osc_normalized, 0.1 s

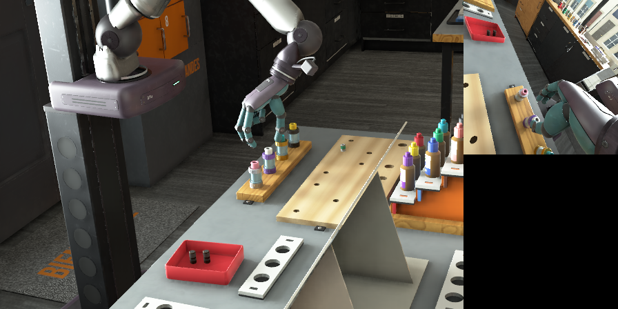R 508 -100 108, 3 -1 -100, -72 -70 -1, 45, tips 15 17 124, 23 76 125, 6 77 125, -10 39 63, -22 39 57. Base. Camera 1266 -1505 733, -48 79 -38, 87 49 -8

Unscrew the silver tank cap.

[0.004, -0.088, -0.018, -0.002, 0.000, -0.216, 0.07, 0.000, 0.000, 0.000, 0.000, 0.000, 0.000, 0.000, 0.000, 0.000, 0.000, 0.000, 0.000, 0.000, 0.000, 0.000, 0.000, 0.000, 0.000]
